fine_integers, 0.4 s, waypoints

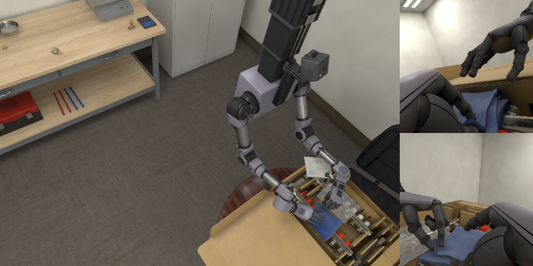R 595 -53 150, 8 66 -74, 89 29 35, 65, tips 21 34 125, 26 102 125, 5 127 121, -19 131 110, -43 116 93. L 627 42 120, 6 -52 -85, -64 64 -43, 0, tips 15 -36 125, 21 -56 126, 5 -44 74, -11 -40 66, -27 -38 60. Base. Camera 689 -1030 1735, -44 38 -82, 57 82 8
59491,-5341,14952,-14376,-22558,-9251,6473,2127,3434,12510,2552,10151,12543,500,12662,12060,-1860,13098,10984,-4284,11589,9261,62667,4198,12043,10046,-27236,7939,0,1534,-3569,12485,2116,-5567,12606,500,-4358,7398,-1129,-3983,6575,-2702,-3753,5978,0,0,0

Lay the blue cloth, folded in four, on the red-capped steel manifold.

59472,-5327,14945,-14376,-22556,-9250,6446,2136,3425,12512,2523,10173,12537,500,12665,12057,-1859,13093,10988,-4285,11695,9156,62292,4480,11807,10093,-27185,7647,0,1518,-4549,12434,2104,-4749,12480,500,-4290,7352,-1124,-3975,6527,-2685,-3729,5937,1,-15,-2
